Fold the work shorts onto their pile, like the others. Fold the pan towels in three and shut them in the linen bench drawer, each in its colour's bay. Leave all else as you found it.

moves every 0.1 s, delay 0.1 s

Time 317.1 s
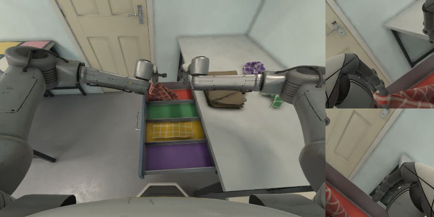C551 R535622407497599517483483597037t514524634i525574635m506580635r489585632e614561324 L492621399507598518499518402025t516465635i525436635m506413636r488400632e409552328 E500552

R494508496498501508500 L500496499
R493510496497501510500 L499496499
R493511496497501512500 L499495499
R493511495497501513500 L499494499
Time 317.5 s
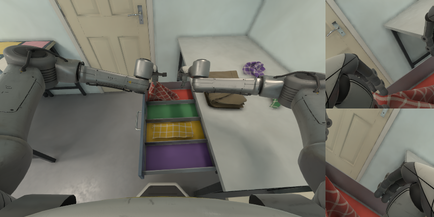C551 R532626406484598513486485598042t514521634i525580635m506580635r489581632e614565322 L492620399507598517499518402025t516465635i525436635m506413636r488400632e409551328 E500552

R493512494497501513500 L500495499
R492511494497501513500 L500495499
R492512495496500512500 L500495499
R492512495496500512500e498515496 L499495499
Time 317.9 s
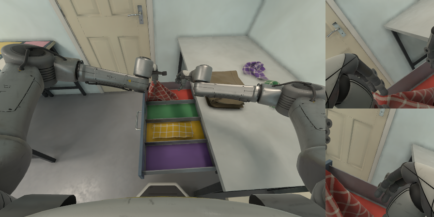C551 R528631403466594508490488599042t514521634i525580635m506580635r489581632e616573319 L492618399507598518499518402025t516465635i525436635m506413636r488400632e409550328 E500552

R491512495497501512500e498516495 L499495499
R492513495497501513500e498518494 L499495499
R493512496497501513500 L499495499
R493511496497501511500 L499495499
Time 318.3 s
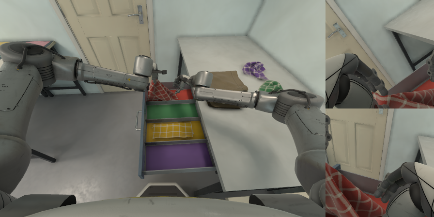C551 R524637402450586503493493599042t514521634i525580635m506580635r489581632e616579316 L492617399507598518499518402025t516465635i525436635m506413636r488400632e408549328 E500552

R494510496497501509500 L500496498
R495507497498501507500 L500497498
R497504497499501505500 L500497499
R498501498500500503500
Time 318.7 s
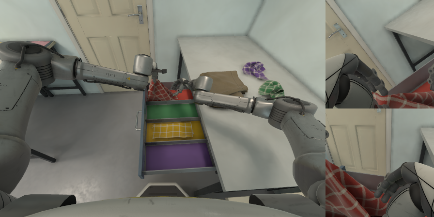C551 R521641400439579500495496600042t514521634i525580635m506580635r489581632e616586314 L492615399507598518499518402025t516465635i525436635m506413636r488400632e408548328 E500552

hold
L500499499
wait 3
R498501499t500502500i500499500m500499500r500498500
R497503499i499500500m500500501r500496500
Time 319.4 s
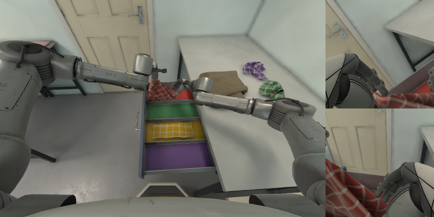C551 R521641400438578500495496600042t514521634i525580635m506580635r489581632e616587313 L492615399507598518499518402025t516465635i525436635m506413636r488400632e408548328 E500552

R496504499t500507499i499497500m500499500
R494505499t500501500i500499500m500499500
R493508500t500501500i501500500
R493510500t500506499i500497500m500497500
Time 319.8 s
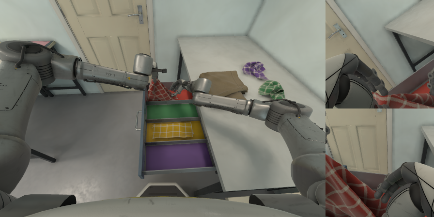C551 R519643400438578500495496600037t515526634i524578635m506579635r489578632e614589313 L492615399507598518499518402025t516465635i525436635m506413636r488400632e408548328 E500552

R491510499t500499500i500499500m500499500
R491510499m500499500
R491510499500501499500
R492509499
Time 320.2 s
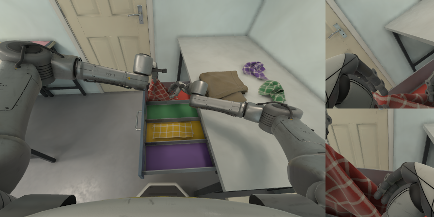C551 R516648401438578500495496600035t515526634i525577635m506577635r489578632e610593314 L492615399507598518499518402025t516465635i525436635m506413636r488400632e408548328 E500552

R493508500
R494507500500500500500
R496505500
R497503499
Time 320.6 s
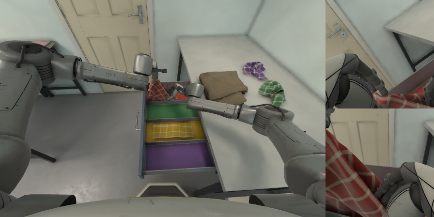C551 R513653401439579500495497600037t514524634i525577635m506577635r489578632e606596314 L492615399507598518499518402025t516465635i525436635m506413636r488400632e408548328 E500552

R498501499
hold
hold
Rt500501500i500499500m500498500r499498500
Rt501504500i500496500m500495500r499494500
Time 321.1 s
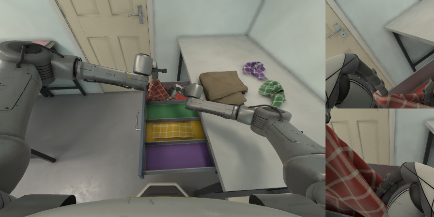C551 R512653401439579500495496600037t514524634i525577635m506577635r489577632e605597314 L492615399507598518499518402025t516465635i525436635m506413636r488400632e408548328 E500552

Rm500495500
Rt501504500i500496500m500495500r500494500
Rt501503500i500496500m500495500r500494500
Rt500503500i500496500m500495500r500494500
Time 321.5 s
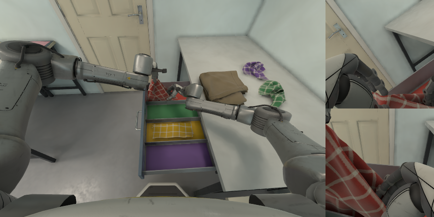C551 R512653401439579500495496600027t515529634i525573635m506571635r488570632e605597314 L492615399507598518499518402025t516465635i525436635m506413636r488400632e408548328 E500552

Rt501503500i500496500m500495500r500494500
Rt501503500i500496500m500495500r500494500
Rt501504500i500496500m500495500r500494500
Ri500496500m500495500r500494500
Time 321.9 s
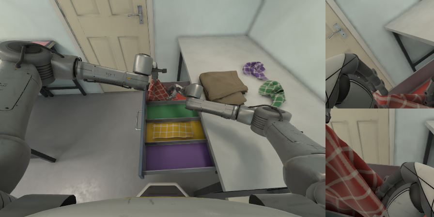C551 R512653401439579500495496600018t516532634i525567635m506565635r488563632e605597314 L492615399507598518499518402025t516465635i525436635m506413636r488400632e408548328 E500552

Rt501504500i500496500m500495500r500494500
Rt501504500i500496500m500495500r500494500
Ri500496500m500495500r500494499
Rt501504500i500495500m500495500r500495499
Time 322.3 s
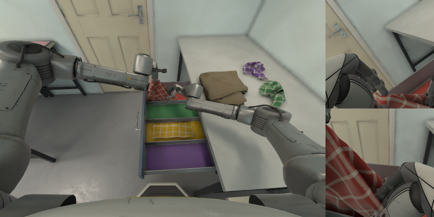C551 R512653401439579500495496600006t516538634i525562635m506558636r488554632e605597314 L492615399507598518499518402025t516465635i525436635m506413636r488400632e408548328 E500552

Rt501504500i500495500m500495499
Ri500495500m500495500
Rt501504500i500495500
Rt501505500i500494499
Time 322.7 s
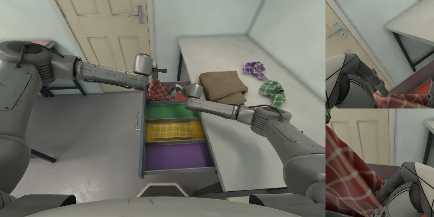C551 R512653401439579500495496600001t516538635i525557636m506554637r488551631e605597314 L492615399507598518499518402025t516465635i525436635m506413636r488400632e408548328 E500552

Rt501504500
Rt501512497i498494498m500494497
Rt502520493i497490496m499492496
Rt503526490i496486495m499490495
Rt503526490
Rt503526490
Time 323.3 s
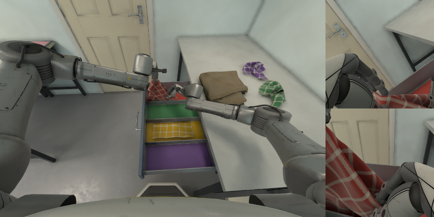C551 R512653401439579500495496600000t517539635i525554636m506555637r488551631e605597314 L492615399507598518499518402025t516465635i525436635m506413636r488400632e408548328 E500552

Rt503526490
Rt503527490
Rt503527490
Rt503527490m499489494
Rt503527490
Rt503527490
Rt503527490
Rt503527490
Rt503527490
R502497499500500499500t503527490 L500498498
R504495499500500498500t503527490
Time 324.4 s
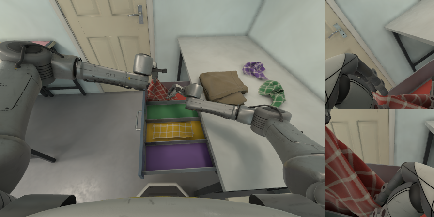C551 R513653401439579500495497600000t516539636i525553636m506555637r488551631e606597314 L492615399507598517499518402024t516465635i525436635m506413636r488400632e408548328 E500552

R506493498501500497500t503527490 L499496497
R507491497502499496500t503527490 L499495496
R509488497502499495500t503527490e504494502 L500495496e501495501
R510486497502500494500t503527490e508483505 L500495496
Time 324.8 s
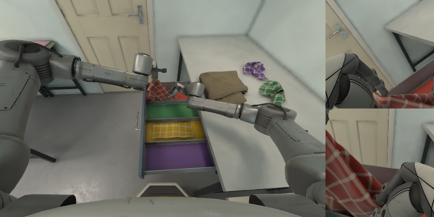C551 R516650401444583501494495600000t516539636i525554636m506555638r488551631e609594314 L492614398507598518499518402024t516465635i525436635m506413636r488400632e408547328 E500552

R511486497502500494500t503527490e509479507 L500494496
R511485497502499494500t503527490e509482505 L500494496
R509486496501499494500t503527490 L500495495
R509486496501499494500t503527490 L499495495
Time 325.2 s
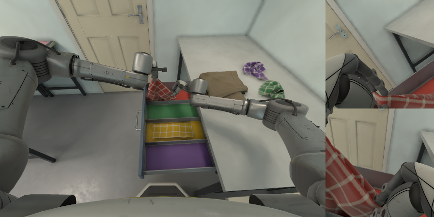C551 R520645400450587504494492599000t516539636i525554636m506555638r488551631e612588315 L492612397507598518499518402024t516465635i525436635m506413636r488400632e407545328 E500552

R509485497501499495500t503527490 L499494496
R508485498502499495500t503527490 L500494496
R508485497502499495500t503527490 L500495496
R508485498501500494500t503527490 L499496496
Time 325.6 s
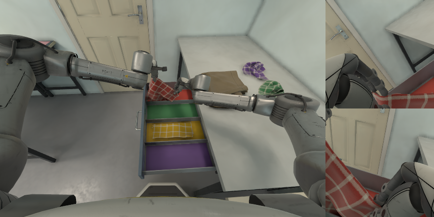C551 R524639399457590505492490599000t516539636i525554636m506555638r488551631e616582315 L492610396507598518499518402024t516465635i525436635m506413636r488400632e407544328 E500552

R507484498501500494500t503527490 L499495496
R507484497501499495500t503527490 L499495496
R506483496502499495500t503527490 L500495496
R506483497502500495500t503526490 L500496496
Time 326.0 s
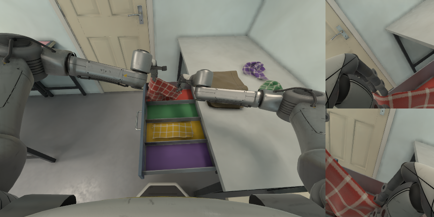C551 R528633399464593507490489599000t516539636i525554636m506555638r488551631e618576316 L492609394507598518499518402024t516465635i525436635m506413636r488400632e406543327 E500552

R506483497502500495500t503526490 L500496496
R505483497501499495500t503527490 L500495497
R506483497501499494500t503527490e502482504 L500495497
R506483497501499495500t503527490e502481504 L499495496
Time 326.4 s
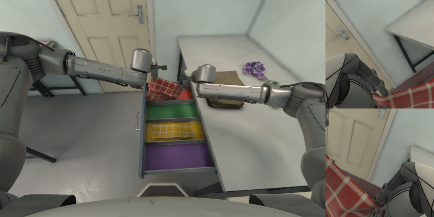C551 R531625398472596510489487598000t516539636i525554636m506555638r488551631e621569317 L492607393507598518499518402024t516465635i525436635m506413636r488400632e406542327 E500552

R505483497502500495500t503526490 L499495496
R504483497502500495500t503526490 L499495496
R503483497501500494500t503526490 L499496495
R502482497501499494500t503527490 L499496495
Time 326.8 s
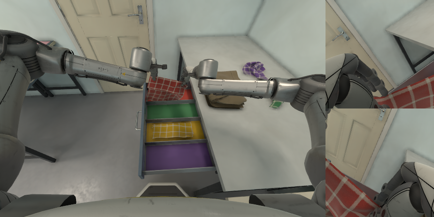C551 R534618397480597512488485598000t516539636i525553636m506555638r488551631e622563318 L492605392507598518499518402024t516465635i525436635m506413636r488400632e405541327 E500552

R502482497502499494500t503527490 L499496496
R503482496502499494500t503526490 L500495496
R503483496502500494500t503526490 L500495496
R502483497501500495500t503526490 L500495496
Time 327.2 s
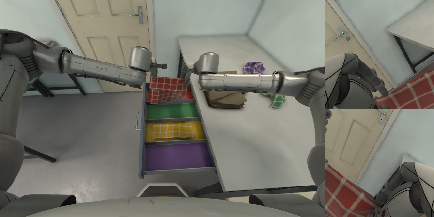C551 R535612396487598515485484598000t516539636i525554636m506555638r488551631e622558318 L492604391507598518499518402024t516465635i525436635m506413636r488400632e405540327 E500552

R501485497501499495500t503526490 L500496496
R500486498501499495500t503526490e496488504 L500496497
R500490498501500496500t503526490e496490504 L499496498
R500492498501500498500t503526490 L499497498
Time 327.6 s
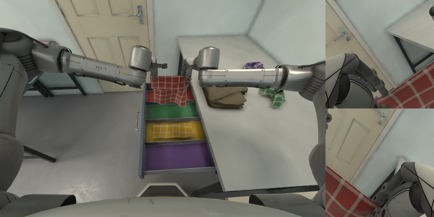C551 R536607396494598516484483597000t516539636i525554636m506555638r488551631e622554319 L492603390507598518499518402025t516465635i525436635m506413636r488400632e404540326 E500552

Rt503526490
Rt503526490
Rt503526490
Rt503526490
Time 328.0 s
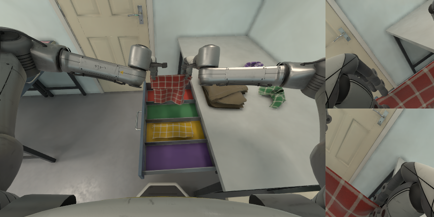C551 R536605395495598517483482597000t516539636i525554636m506555637r488551631e621551320 L492602389507598518499518402025t516465635i525436635m506413636r488400632e404539326 E500552

Rt503526490
Rt503526490
Rt503526490
Rt503526490
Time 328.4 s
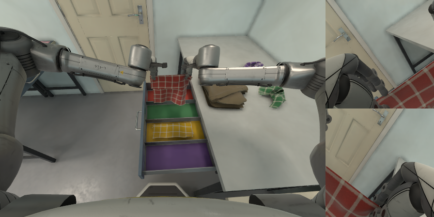C551 R536605395495598517483482597000t516539636i525554636m506555637r488551631e621551320 L492602389507598518499518402025t516465635i525436635m506413636r488400632e404539326 E500552

Rt503526490
Rt503526490
Rt503526490
Rt503526490
